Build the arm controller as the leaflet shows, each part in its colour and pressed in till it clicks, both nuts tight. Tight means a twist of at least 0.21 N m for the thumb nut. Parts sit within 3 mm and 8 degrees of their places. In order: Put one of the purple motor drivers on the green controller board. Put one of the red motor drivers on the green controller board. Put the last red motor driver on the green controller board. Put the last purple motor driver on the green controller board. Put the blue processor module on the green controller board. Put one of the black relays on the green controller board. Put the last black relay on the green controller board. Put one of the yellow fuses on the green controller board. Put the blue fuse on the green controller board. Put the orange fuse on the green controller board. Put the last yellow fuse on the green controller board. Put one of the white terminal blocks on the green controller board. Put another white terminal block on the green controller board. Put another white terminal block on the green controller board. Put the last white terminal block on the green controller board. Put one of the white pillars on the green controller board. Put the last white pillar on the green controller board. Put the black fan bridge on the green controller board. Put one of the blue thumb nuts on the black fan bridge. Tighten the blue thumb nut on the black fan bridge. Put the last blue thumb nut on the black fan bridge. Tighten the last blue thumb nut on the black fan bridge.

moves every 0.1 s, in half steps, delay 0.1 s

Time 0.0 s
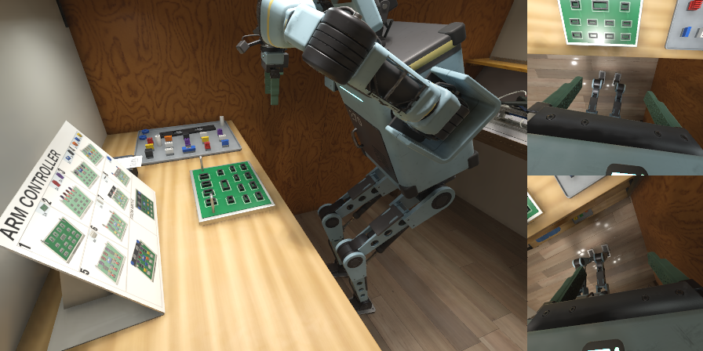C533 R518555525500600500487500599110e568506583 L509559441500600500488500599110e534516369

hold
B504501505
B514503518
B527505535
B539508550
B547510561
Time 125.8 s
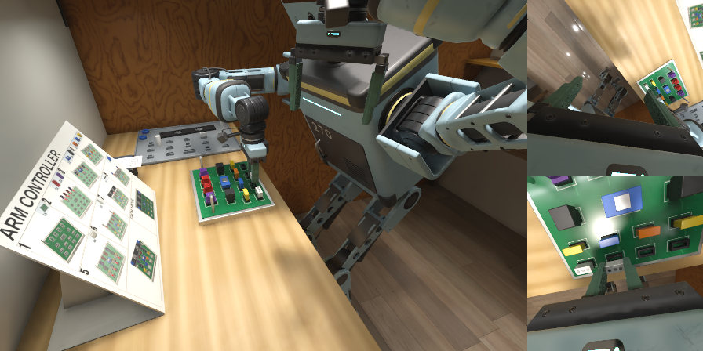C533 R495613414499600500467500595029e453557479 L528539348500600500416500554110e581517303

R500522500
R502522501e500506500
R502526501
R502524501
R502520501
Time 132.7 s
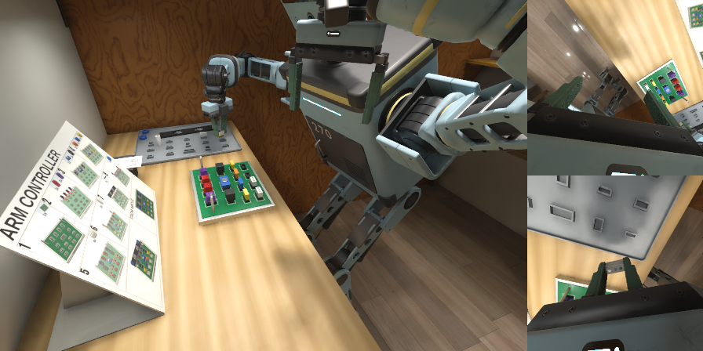C533 R461604476500600500562500579029e480553551 L528539348501600500416501554110e581517302

R537500404500450500500
R545500406500450500500
R552500410498448499500e445490405
R559500414498448499500
R563500416498450499500
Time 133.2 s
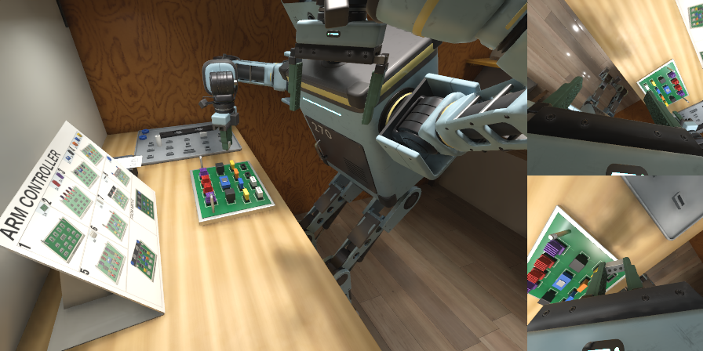C533 R473604450500600500518500598029e462553527 L528539348500600500416501554110e581517302

R563502418500450500500
R559512427500452500500
R550524439498458499500e485510412
R530536462498474499500
R512538486500488500500
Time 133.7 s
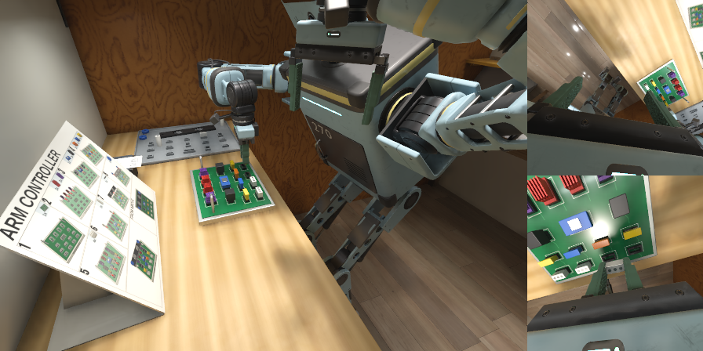C533 R489607430500600500472500596029e453553499 L528539348501600500416501554110e581517302

R503524499
R500508500
hold
hold
hold
R497506501
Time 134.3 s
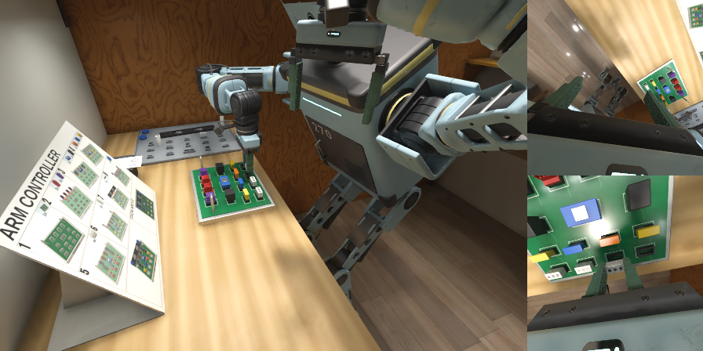C533 R491612428500600500467500594029e453557496 L528539348500600500416500554110e581517302

R497514501498502499500
R498520499
R500522500
R500522500
R500526500
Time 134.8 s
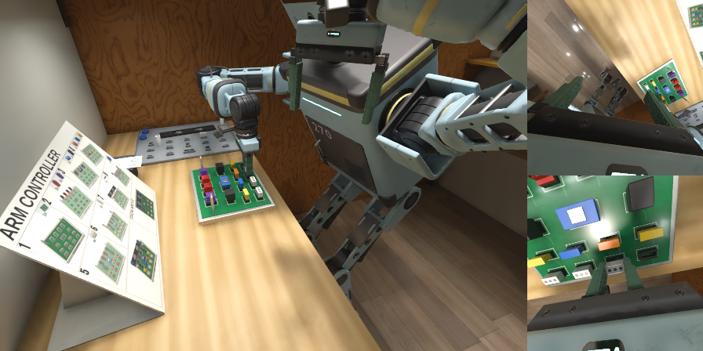C533 R490616428500600499468501595029e453559496 L528539348500600500416500554110e581517302

R500526500500500500500
hold
R500512500
R500504500
hold
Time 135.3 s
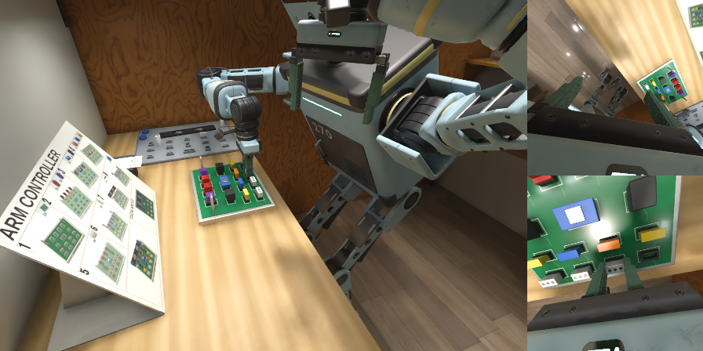C533 R490617428500600499468501595029e453560496 L529539348500600500416500554110e581517302

hold
R500502500
hold
R500502500500500500510
hold
hold
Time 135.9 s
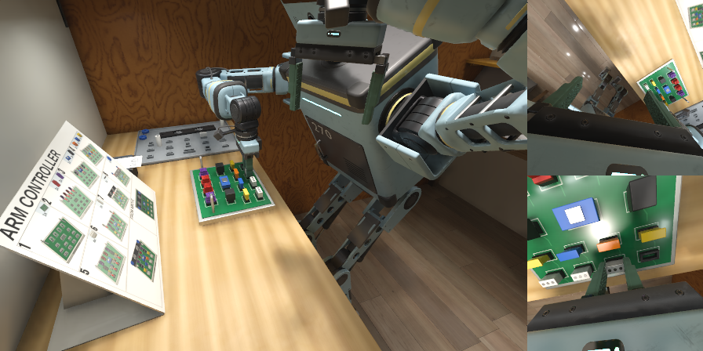C533 R490617428500600499468500595030e453560496 L528539348500600500416500554110e581517302

hold
R500498500
R500486500
R500472500
R499452502500502500500
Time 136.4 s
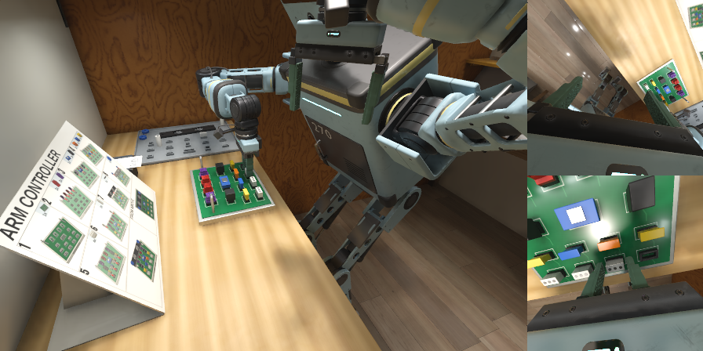C533 R490615428500600499468501595039e453559496 L528539348500600500416500554110e581517302

R492440510500508500500e501458514
R471452536500522500500
R451474564500538500500
R439492581501544498500
R437500584501544498500
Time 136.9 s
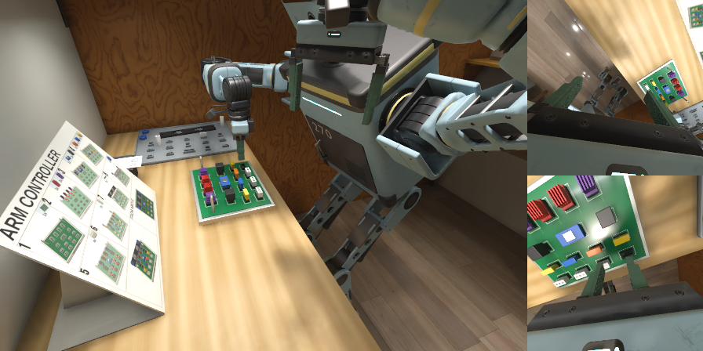C533 R482604438500600499488501599039e455552507 L528539348500600500416500554110e581517302

R437504584500544500500
R437506584502544501503e549500598
R438504587502546501500e554498592
R441504586502546501500e556502581
R442504589502544501500e558504573
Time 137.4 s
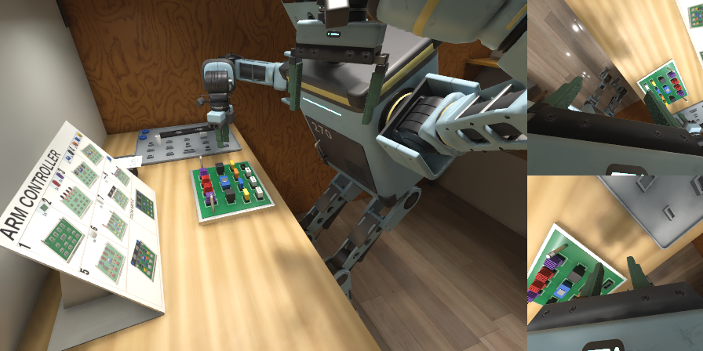C533 R465605461500600499531501595042e467553536 L528539348500600500416500554110e581517302

R444504588502544501500e556502563
R448504590500544500500
R450504591500544500500
R450504594502544501500
R453504593502544501500
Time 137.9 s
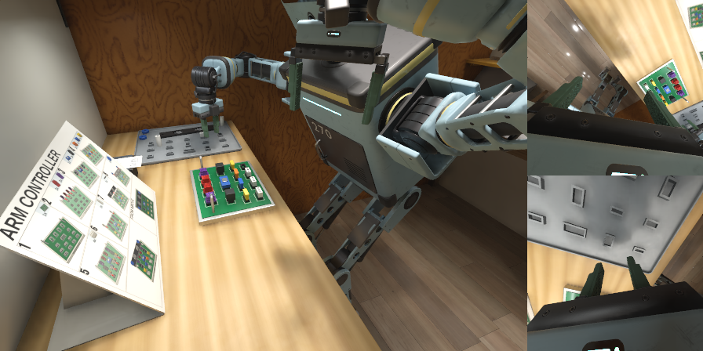C533 R450606485500600499567500574042e483554554 L528539348500600500416500554110e581517302

R453504593502544501500
R454504591502544501500
R457512586500542500500
R464522574500538500500
R477532549502524501500
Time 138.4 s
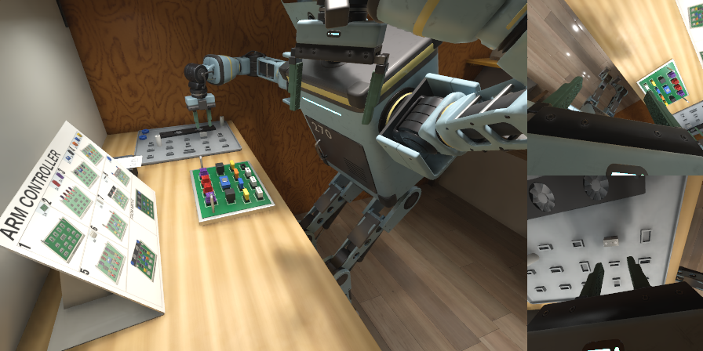C533 R437609510501600499591500541042e494554561 L528539348500600500416500554110e581517302

R491536520502510501500
R498524504
R500508500
hold
hold
hold
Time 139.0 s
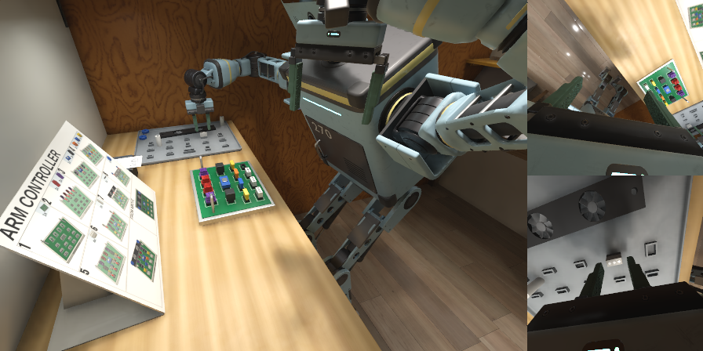C533 R435614514500600500594500533042e496555562 L528539348500600500416500554110e581517302

R498514499499500502500
R496528498
R498530499
R501524498
R500514500
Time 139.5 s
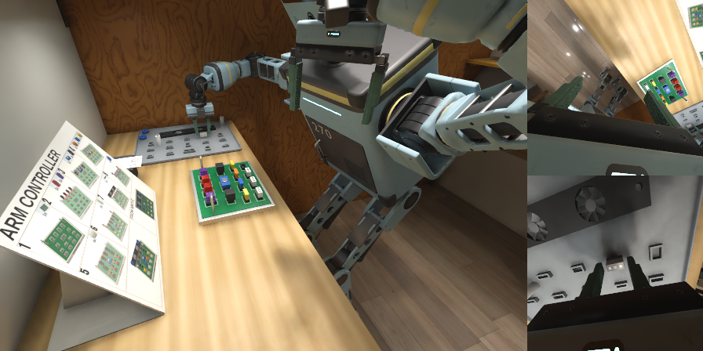C533 R435620514500600500594500533042e495555562 L528539348500600500416500554110e581517302

R500504500
hold
R500500500500500500478
hold
hold
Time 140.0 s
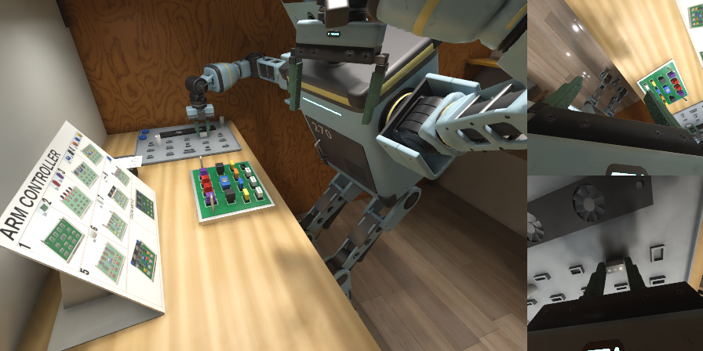C533 R435621514500600499594501533030e495555562 L528539348500600500416500554110e581517302

hold
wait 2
R500490500
R500478500
R501456498500498500500
R505438491500492500500
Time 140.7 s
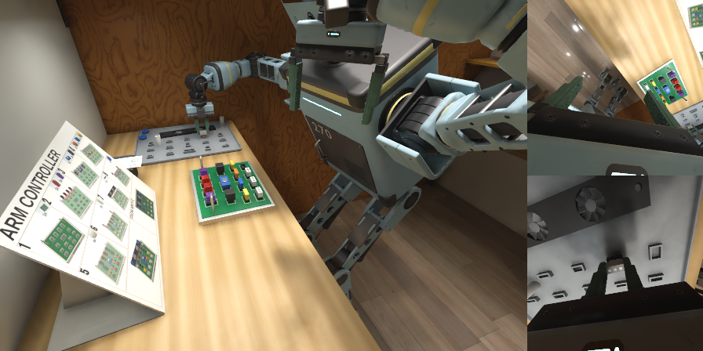C533 R435617514499600500594501533029e495555562 L528539348500600500416500554110e581517302

R516436468500474500500
R530446441501458498500
R542468420501450498500
R546490409500450500500
R549500408498450499500
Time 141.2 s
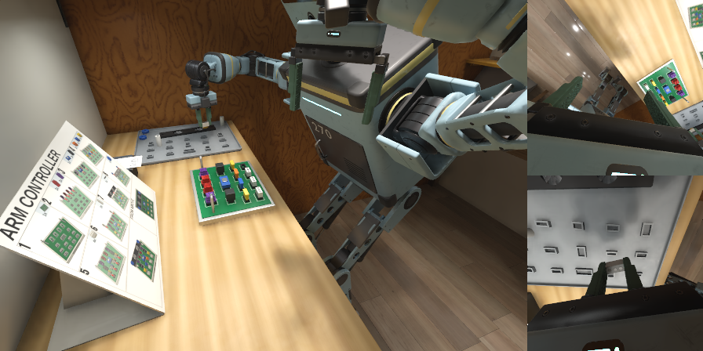C533 R442604500499600500578501562029e493554560 L528539348500600500416501554110e581517302

R550502409499450497500e453498469
R553500408501450498500e450492463 Le503498499
R555500409500450500500
R560500412498450499500
R561500415498450499500
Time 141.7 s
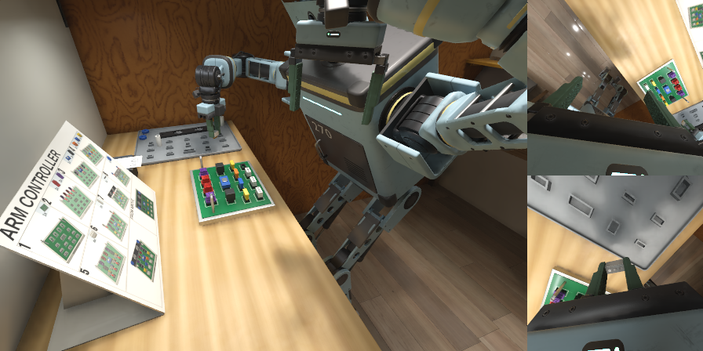C533 R457604475499600500541500591029e480554551 L528539348500600500416501554110e581517302

R563500416500450500500e441498433
R566500418501450498500e440494426
R568500419499450497500e444494416
R567502420498450499500e447498409
R564512426498452499500e454502406
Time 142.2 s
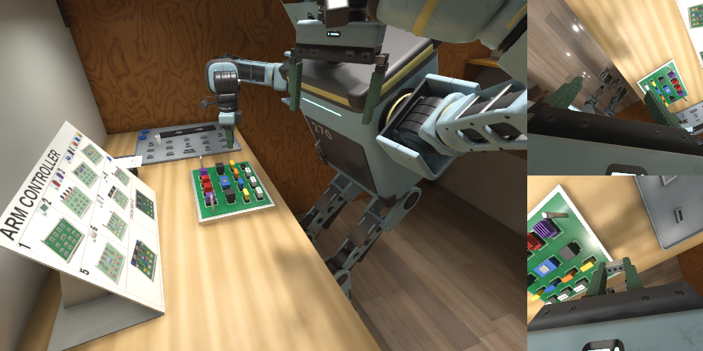C533 R476605453500600501494499600029e464553532 L528539348500600500416501554110e581517303

R553524438500458500500e464508412
R532536463500472500500
R514540487498488499500
R504526497498496499500
R500508500
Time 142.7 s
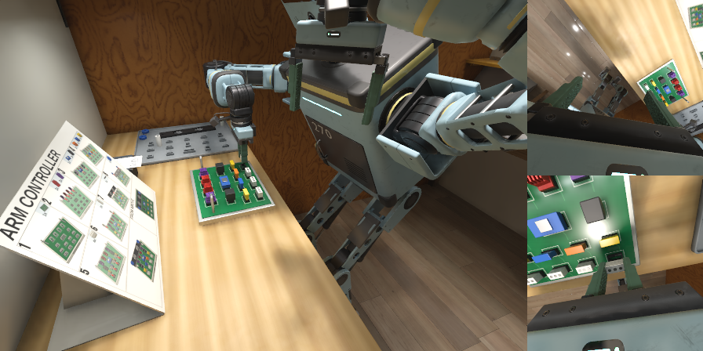C533 R486612442500600500467500595029e456556514 L528539348500600500416501554110e581517302

hold
hold
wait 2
R499506502
R499512502500502500500
R499518502
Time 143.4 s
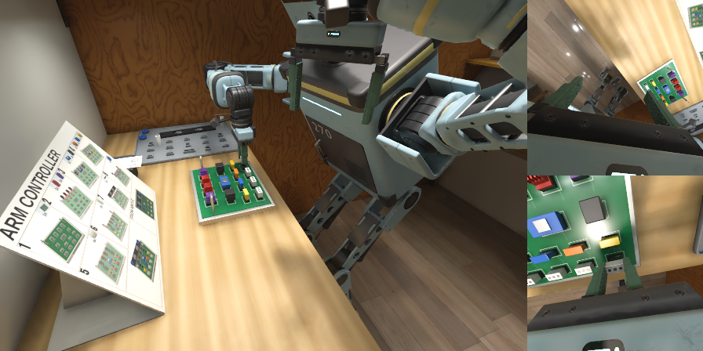C533 R485613442500600500467500594029e456557514 L528539348500600500416500554110e581517302

R500522500
R500522500
R500526500
R500524500
R499520502
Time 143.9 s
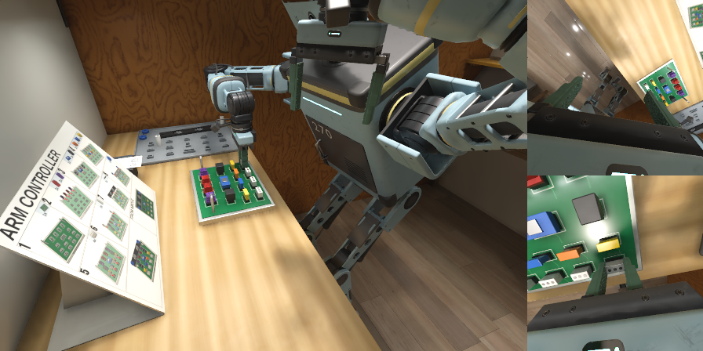C533 R485617442499600500468500595029e457560514 L529539348500600500416500554110e581517302

R500512500
R500504500
hold
hold
hold
